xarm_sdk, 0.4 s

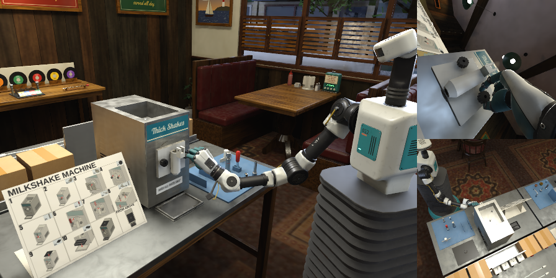R 614 -417 216, 51 -86 0, 43 25 87, 8, tips 2 30 125, 29 61 126, 7 45 70, -10 42 62, -22 41 56. Base. Camera 901 741 759, -29 -88 -36, -95 30 3
arm.set_servo_cartesian([614.1, -416.9, 215.7, 90.0, 29.9, 30.6])
arm.set_gripper_position(69)
arm.move_thumb(2.1, 30.1, 125.4)
arm.move_index(28.9, 61.2, 126.3)
arm.move_middle(6.9, 44.7, 69.6)
arm.move_ring(-9.8, 42.2, 61.5)
arm.move_little(-21.7, 40.8, 55.5)
base.move(0.0, 0.0, 0.0)

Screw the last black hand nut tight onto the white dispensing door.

arm.set_servo_cartesian([613.9, -417.2, 215.0, 90.1, 29.9, 30.5])
arm.set_gripper_position(0)
arm.move_thumb(18.6, 45.1, 119.7)
arm.move_index(20.0, 45.4, 119.3)
arm.move_middle(6.9, 44.7, 68.7)
arm.move_ring(-9.9, 42.2, 61.7)
arm.move_little(-21.4, 40.8, 55.5)
base.move(0.0, -0.1, 0.0)
